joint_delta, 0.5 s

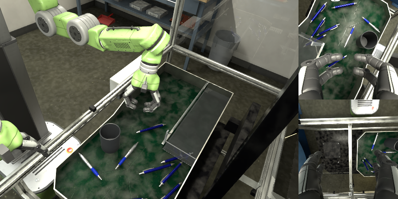R joints 9 25 89 4 105 164 6, 572 -275 1108, 0 0 -100, 0 100 0, 126, tips 18 -74 147, 18 74 147, -18 74 147, -18 -74 147. L joints 0 27 60 25 68 -137 81, 640 136 1009, 5 -26 -96, -91 -41 6, 24, tips 18 20 131, 18 -20 130, -18 -20 130, -18 20 130. Torso joints 714. Camera 906 -329 1593, -32 63 -71, 83 54 11

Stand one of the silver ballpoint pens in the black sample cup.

R500500500499500500500500 L483562379522491555325501t500501500i500500500m500500500r500500500
